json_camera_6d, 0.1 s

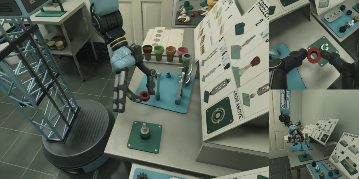R 34 13 586, 46 88 10, -80 46 -38, 30, tips 0 -28 175, 30 108 170, 0 25 177, -30 108 170. Camera 588, -8 -70 -71
{"arm": {"position": [0.034, 0.013, 0.586], "rotation": [0.385, -0.093, -0.918, -0.802, 0.460, -0.382], "gripper": 0.030, "thumb": [0.000, -0.028, 0.175], "index": [0.030, 0.108, 0.170], "middle": [0.000, 0.025, 0.177], "ring": [-0.030, 0.108, 0.170]}}

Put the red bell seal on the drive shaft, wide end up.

{"arm": {"position": [0.030, 0.066, 0.574], "rotation": [0.429, -0.118, -0.896, -0.746, 0.513, -0.425], "gripper": 0.016, "thumb": [0.000, -0.022, 0.174], "index": [0.030, 0.109, 0.170], "middle": [0.000, 0.016, 0.175], "ring": [-0.030, 0.109, 0.170]}}
